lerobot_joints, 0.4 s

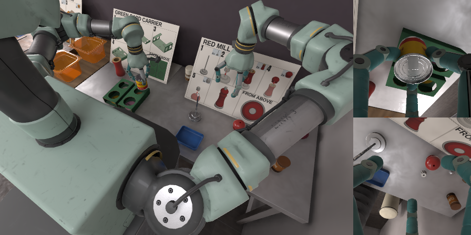R joints 115 32 -112 92 -99 98 -65, 530 -178 219, 0 0 -100, -1 -100 0, 90, tips 0 -53 147, 46 26 147, -46 26 147. L joints 93 47 -95 111 -123 104 -95, 467 223 120, 1 0 -100, -60 -80 0, 46, tips 0 30 146, 24 -13 146, -31 -18 146. Torso joints 330. Base. Camera -10 -242 682, 51 29 -81, 50 -87 0
{"right_j1.pos": 114.6, "right_j2.pos": 32.2, "right_j3.pos": -111.9, "right_j4.pos": 91.9, "right_j5.pos": -99.3, "right_j6.pos": 97.5, "right_j7.pos": -64.9, "right_grip.pos": 63, "right_thumb_x.pos": 0.0, "right_thumb_y.pos": -52.9, "right_thumb_z.pos": 146.6, "right_index_x.pos": 46.0, "right_index_y.pos": 26.0, "right_index_z.pos": 146.6, "right_middle_x.pos": -45.6, "right_middle_y.pos": 26.3, "right_middle_z.pos": 146.9, "left_j1.pos": 92.6, "left_j2.pos": 46.5, "left_j3.pos": -94.6, "left_j4.pos": 111.1, "left_j5.pos": -122.6, "left_j6.pos": 104.5, "left_j7.pos": -95.3, "left_grip.pos": 32, "left_thumb_x.pos": 0.0, "left_thumb_y.pos": 29.7, "left_thumb_z.pos": 146.2, "left_index_x.pos": 23.6, "left_index_y.pos": -13.4, "left_index_z.pos": 145.7, "left_middle_x.pos": -30.6, "left_middle_y.pos": -18.0, "left_middle_z.pos": 146.3, "t1.pos": 329.6, "forward.pos": 0.0, "left.pos": 0.0, "turn_left.pos": 0.0}

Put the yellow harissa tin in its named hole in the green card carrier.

{"right_j1.pos": 114.6, "right_j2.pos": 32.1, "right_j3.pos": -111.9, "right_j4.pos": 91.9, "right_j5.pos": -99.3, "right_j6.pos": 97.5, "right_j7.pos": -65.0, "right_grip.pos": 63, "right_thumb_x.pos": 0.0, "right_thumb_y.pos": -53.0, "right_thumb_z.pos": 146.6, "right_index_x.pos": 46.3, "right_index_y.pos": 26.2, "right_index_z.pos": 146.6, "right_middle_x.pos": -45.4, "right_middle_y.pos": 26.6, "right_middle_z.pos": 146.9, "left_j1.pos": 94.3, "left_j2.pos": 65.2, "left_j3.pos": -96.6, "left_j4.pos": 124.6, "left_j5.pos": -123.2, "left_j6.pos": 104.6, "left_j7.pos": -100.6, "left_grip.pos": 22, "left_thumb_x.pos": 0.0, "left_thumb_y.pos": 14.4, "left_thumb_z.pos": 140.6, "left_index_x.pos": 5.6, "left_index_y.pos": -4.4, "left_index_z.pos": 137.7, "left_middle_x.pos": -10.6, "left_middle_y.pos": -7.0, "left_middle_z.pos": 138.3, "t1.pos": 329.6, "forward.pos": -0.1, "left.pos": 0.1, "turn_left.pos": 0.0}
